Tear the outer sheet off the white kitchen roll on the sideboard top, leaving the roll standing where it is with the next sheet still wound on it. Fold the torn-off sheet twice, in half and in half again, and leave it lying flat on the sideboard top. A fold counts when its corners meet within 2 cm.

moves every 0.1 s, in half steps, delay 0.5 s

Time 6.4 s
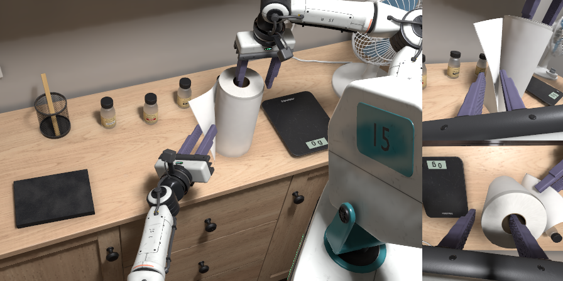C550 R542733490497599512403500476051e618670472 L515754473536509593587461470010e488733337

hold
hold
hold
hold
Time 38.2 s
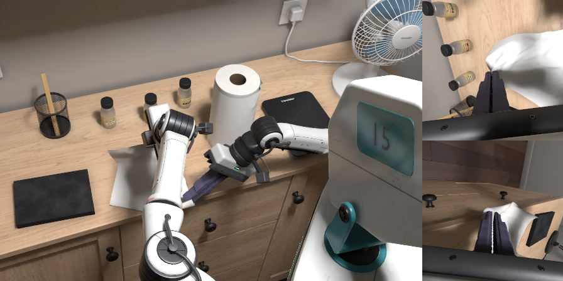C550 R505779433437574476430433474004e613759467 L479758461476582552531557424002e495702350

R500522498503500495500e492510492
R510510494503498497500e501502496
R523500489500496498506
R538490487500496498500
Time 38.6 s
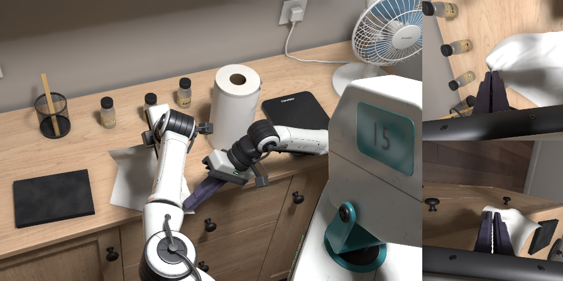C550 R505783431442578477428437471004e610760467 L479758461476582552531557424002e495702350

R548478489501496496512
R555462502
R555444518500498498517e546452522
R555436528500500498500e545452518
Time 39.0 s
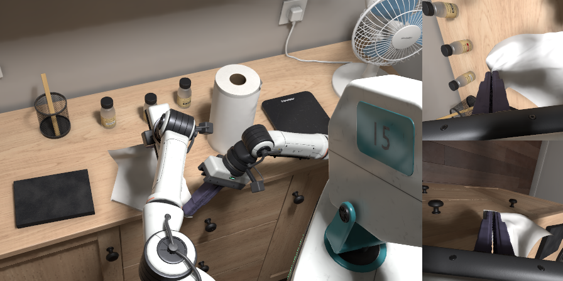C550 R505787430444580477426440470004e609761466 L479758461476582552531557424002e495702350

R548434537500500498534e538460512
R534432544500504500500e525476506
R520428551500510502540
R508428558497514503533
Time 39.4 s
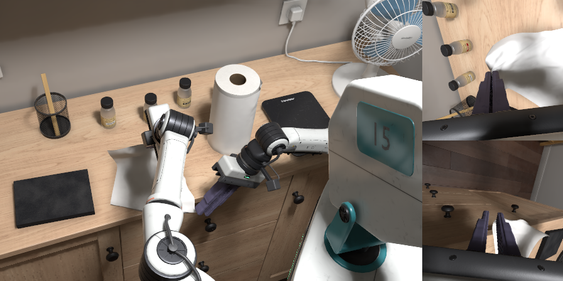C550 R515782429446581477426441468016e617755469 L479758461476582552531557424002e495702350

R501430560497516505500
R499442551499512504500
R499458537500508502500
R499478520500506502500
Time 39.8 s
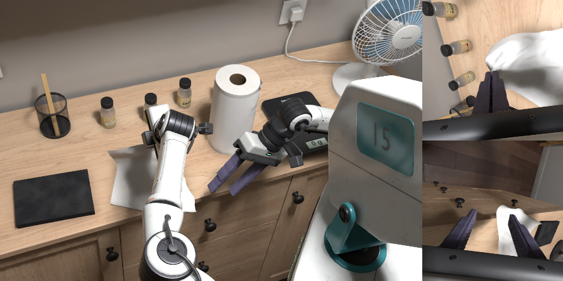C550 R526766438446581478425442469077e626747472 L479758461476582552531557424002e495702350

hold
R500500500
hold
hold
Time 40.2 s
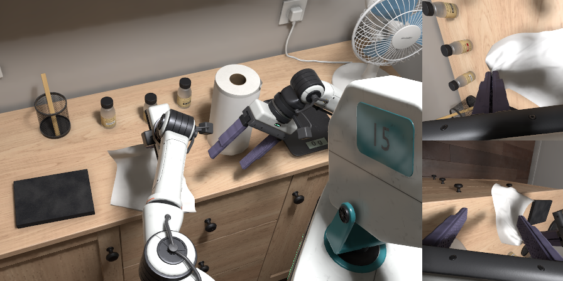C550 R527753448442579482424439477100e625744473 L479758461476582552531557424002e495702350

L499494506502502500500
L497488512505504503500
L496480516507506504500
L494474517508508502500
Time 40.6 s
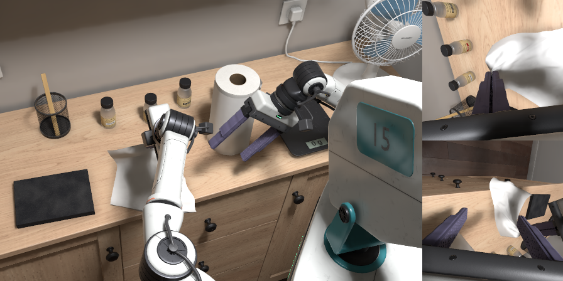C550 R526750451441579483424438479100e624744474 L479758461476582552531557424002e495702350

L498470508502508500500
L504470499498508500500
L506474493496506499500
L504482493496504499500
L501490496496502499500
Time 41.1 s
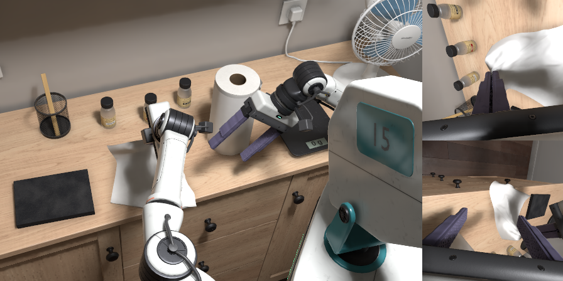C550 R526750451441579483424438479100e624744474 L478755463476579556527561425002e495701350

hold
hold
hold
hold
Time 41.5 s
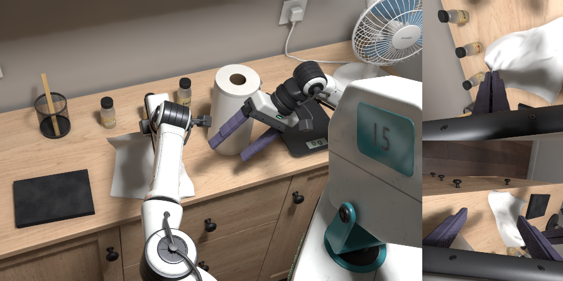C550 R527750451441579483424438479100e624744474 L479749463479580556524560423002e495699350

hold
hold
R492510500499500504476
R484522500499502506460
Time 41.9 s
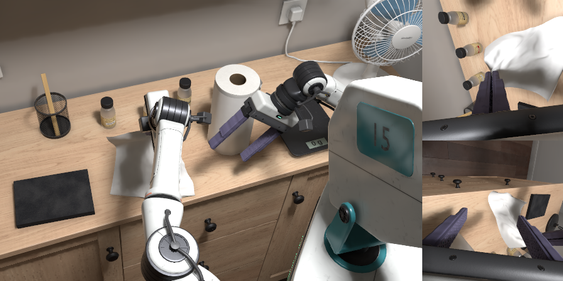C550 R526750451441579483424438479100e624744474 L479748463480581555523559422002e496699351

R476534498496504509460
R468542496495506513460
R466546496497506514460
R466546497497506514460
R466546497495508513460
R466546497495508513462
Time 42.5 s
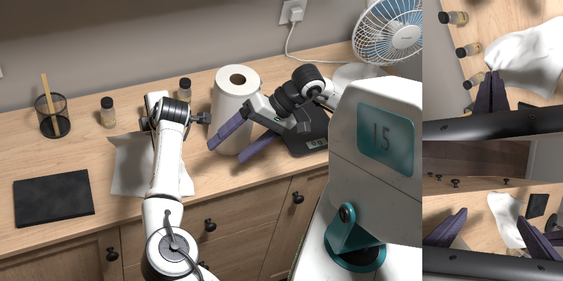C550 R524753451438577483426436480100e625749471 L479748463480581555523559422002e496699351

R466542496497506512500
R468538494498504510500
R469532492
R469528492
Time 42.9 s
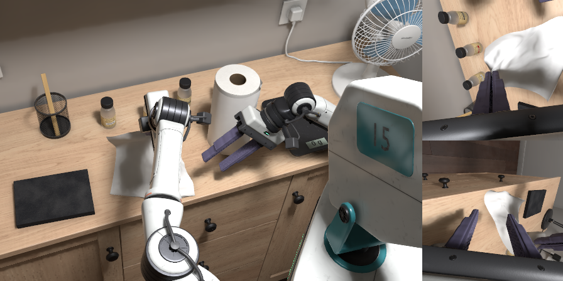C550 R516764450430569483432428486034e627758462 L479748463480581555524558422002e496699351

R469526492 L501506496502504500500
R471526491 L504514493506508501500
R477520492 L507522487508512502500
R483514496 L510528484510516501500
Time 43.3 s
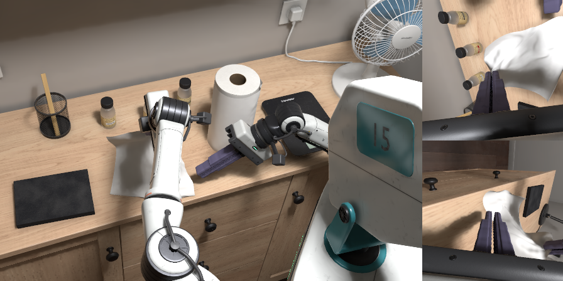C550 R509773449424563484437423490005e627764457 L479748463480581555523559422002e496699351

R492508498 L511530480510518501500
R499506498 L509530480510516501500
L510528478510514502500
L508526475508510502500
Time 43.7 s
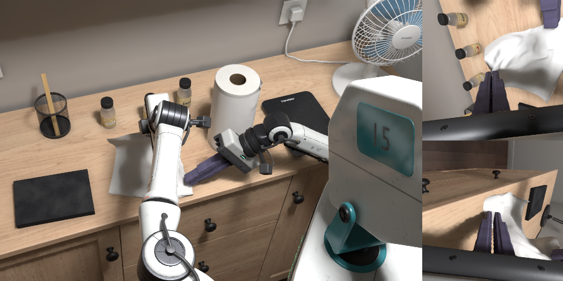C550 R502778447424563484438423490005e622767457 L480750462481579558520561423002e491700346

L505524472508508500500
L505522472508506500500
L505524472510506501500
L507522473510506501500
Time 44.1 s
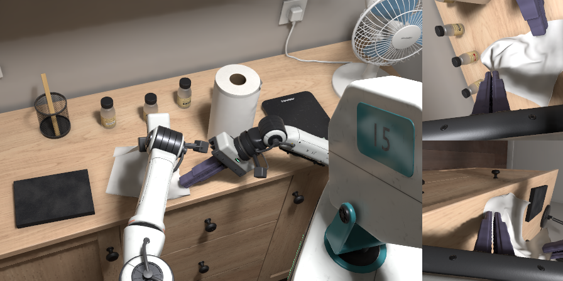C550 R501779447424563484438422490004e621767456 L482756457488574566510567426002e484706337

L506518477506504500500e488512466
L504512484504502499500e493502480
L502508492502502500500e497504489
Le499506496
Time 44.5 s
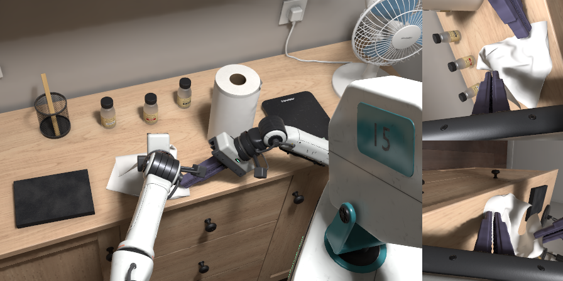C550 R501779446424563484438422490004e621767456 L483761451491569571505572431002e480710327

Re497506495
hold
hold
hold
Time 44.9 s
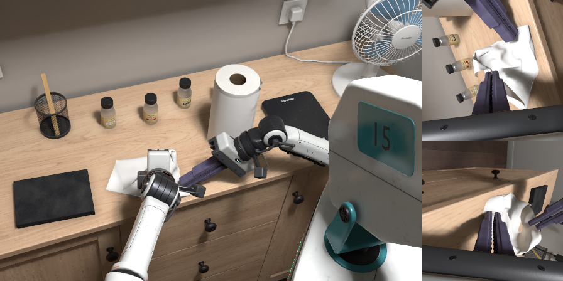C550 R501779446424563484438422490004e621767456 L484765447493566575504575434002e478712322

hold
hold
L498496510
L498492518498500500500
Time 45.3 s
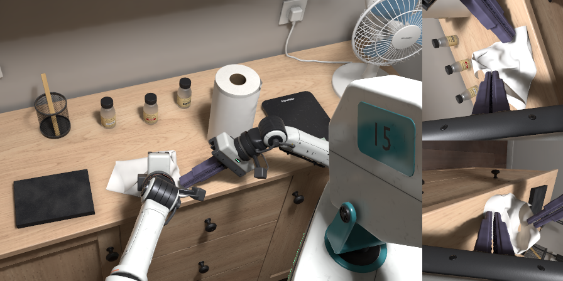C550 R501779446424563484438422490004e621768456 L484765447493566575503575434002e478713322

L499488529
L499484535496500501500
L496482538496500501500
L496482538496500499500
L497484536
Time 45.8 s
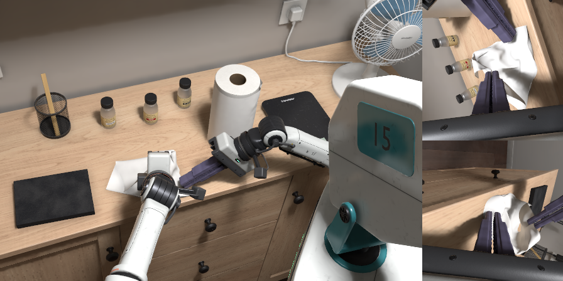C550 R501779446424563484438422490004e621768456 L484764448493566575504575434002e478712324

L497484536498500501500
L497488536498500501500
L497492534
L497494534
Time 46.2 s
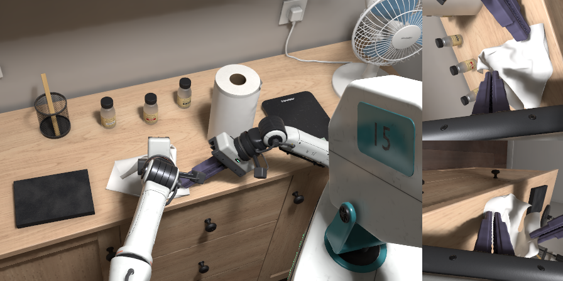C550 R501779446424563484438422490004e621768456 L484761455493568573504573432002e482710333

L498496532498500500500
L497496526
L499498518
L499498510
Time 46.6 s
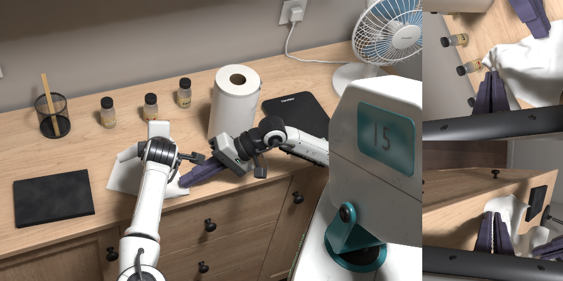C550 R501779446424563484438422490004e621768456 L483758463493570571503571430002e487709341

hold
L498500501
hold
hold
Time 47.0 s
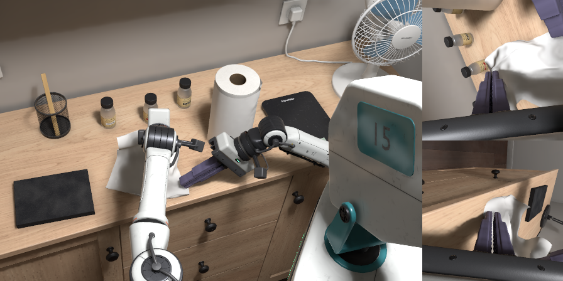C550 R501779446424563484438422490004e621768456 L483757469494571570504570429002e491709347

hold
hold
hold
hold
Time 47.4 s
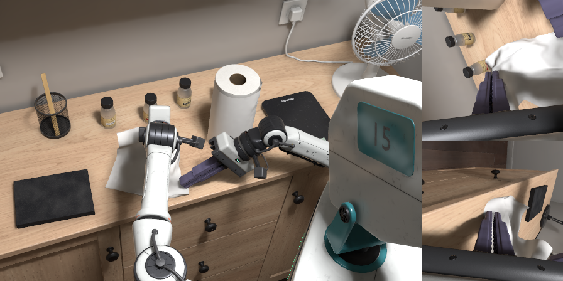C550 R501779446424563484438422490004e621768456 L483757470494571570504571429002e492709348

L499502489
L497502479
L496504466502502500500
L498506458
L499508454502502500500
L501512455502502500500
L501520457504502499500
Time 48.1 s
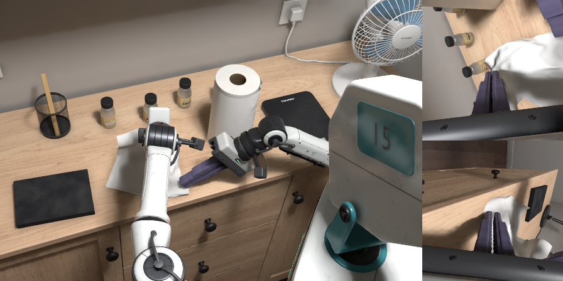C550 R501779446424563484438422490004e621768456 L483757468493571571504571430002e490709345

L500524461506502500500
L501526463506500500500e480508456
L503526464506500500500
L503528466508500500500
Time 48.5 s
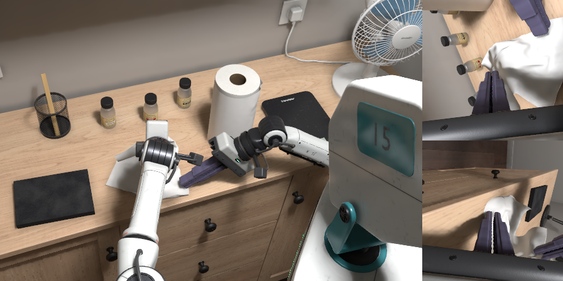C550 R501779446424563484438422490004e621768456 L483758460493569572502572431002e485709338

L500532467508500500500
L501536471508500500500
R502504500 L500538475508500500500
R512496503 L501540480508502500500
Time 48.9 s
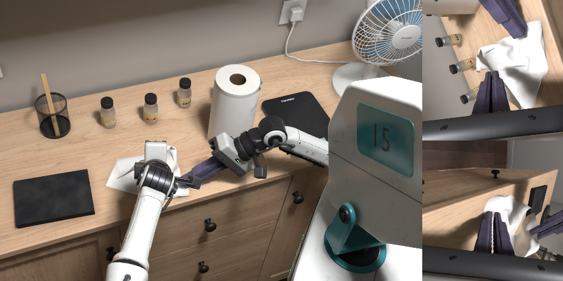C550 R501779446424562484438422490004e621768456 L483763451494566575502575434002e480711327

R523488506 L502540486508502500500
R536472511500500498500 L502536492506500500500
R544462513501500496504 L501526496504500501500
R544456513500504494500 L500514500502500500500
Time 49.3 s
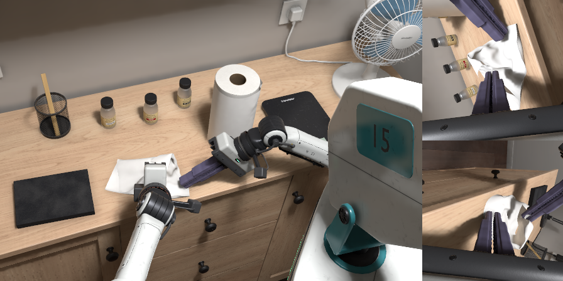C550 R501779447424563484438422490004e621768456 L483771444494560580502580440002e476719316

R536450513501508490509
R522440510501516480500
R508434508503522472506e440402598
R504442509504522474500e445378593
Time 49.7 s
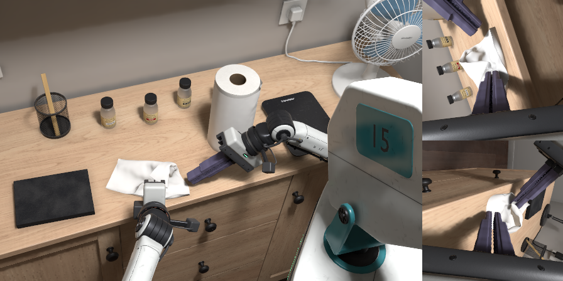C550 R508774449425564484437423490005e626765458 L483779441494556582502583444002e477727313

R504456507503518480500e457396565
R505462505500516484500e456428543
R502462507500516485500e449446528
R503462505500514485500e437468519
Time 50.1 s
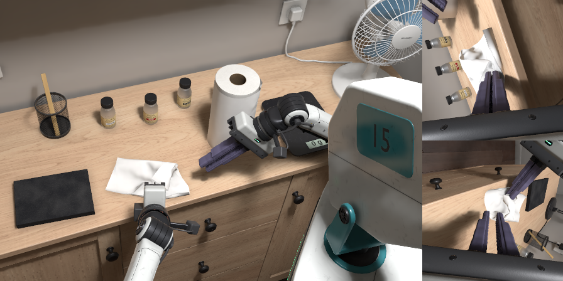C550 R513761451433574493426433497020e620752471 L483779442494556582502583444002e477727313

R503464503502514484500e425486512
R500476502e445496505
R498488501
R500498500500500500500
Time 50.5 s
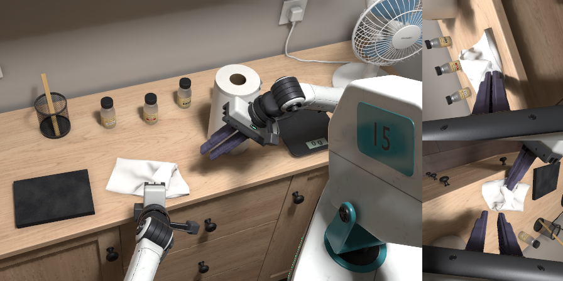C550 R514753452443582502418443506020e613736481 L483779442494556582502583444002e477727313

hold
hold
hold
L500500500
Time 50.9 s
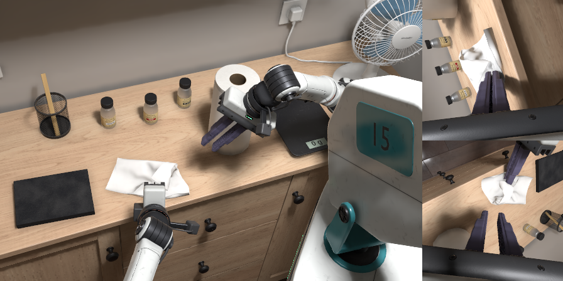C550 R515747453450587507414450512020e600731484 L483779442494556582502583444002e477727313

Re517476506
Re527454509
Re531448510
Re527450507
Re524456504
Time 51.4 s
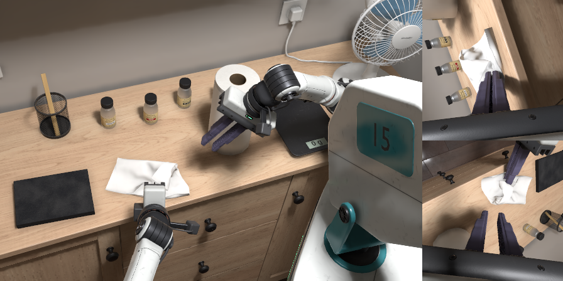C550 R515747453450587507414450512020e599732484 L483779442494556582502583444002e477727313

Re522464503
Re520468503
Re513468499
Re512470501
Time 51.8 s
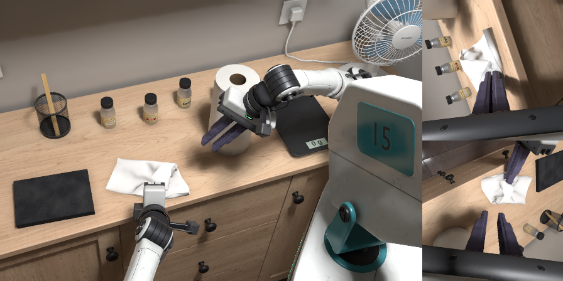C550 R515747453451587508414450512020e605721485 L483779441494556582502583444002e477727313

Re510476501
Re508482500
Re509480498 Le500496502
Re509480498 Le500500502
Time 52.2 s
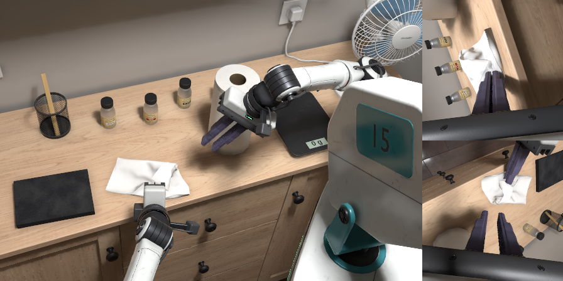C550 R515747453451587507414450512020e608714486 L483779442494556582502583444002e477727313

Re505484497
Re505484497
Re507482498 Le500502500
hold
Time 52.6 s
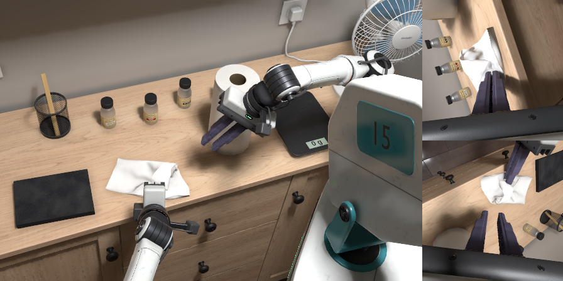C550 R515747453450587507414450512020e610709486 L483779441494556582502583444002e477727313

Re505486497
Re505482497
Re505482497
Re505482497
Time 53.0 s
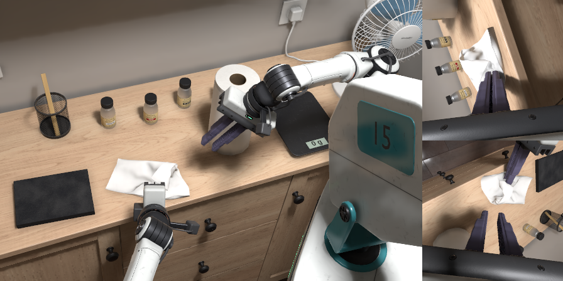C550 R515747453451587507414450512020e611705485 L483779441494556582502583444002e477727313

Re505478495
hold
hold
hold
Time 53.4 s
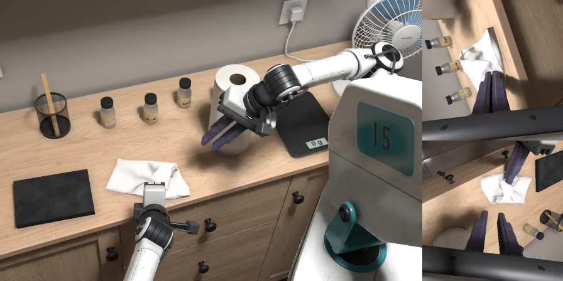C550 R515747453450587507414450512020e612703485 L483779441494556582502583444002e477727313

hold
hold
hold
R483502502500500494496
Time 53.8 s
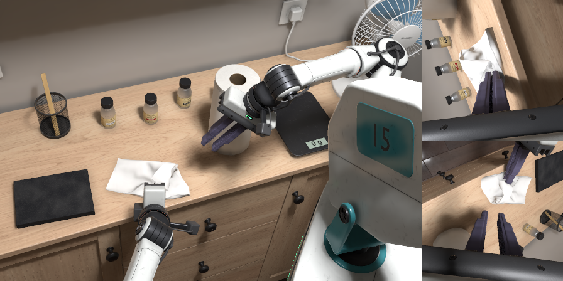C550 R515747453451587507414450512020e613699484 L483779441494556582502583444002e477727313

R462504505498500485492
R434506506496500474500
R416510507494500467489
R405516507494500466500
R405526507495500470500
R408536506497500472500
